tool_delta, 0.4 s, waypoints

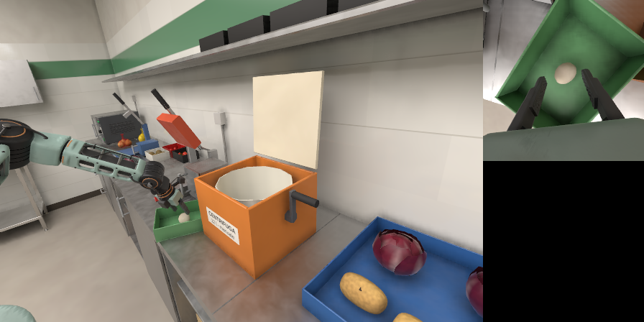R -298 497 813, 17 90 40, 90 2 -44, 57. Camera 562, -3 35 94, 100 10 0

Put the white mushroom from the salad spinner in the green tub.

R515499410500500500500
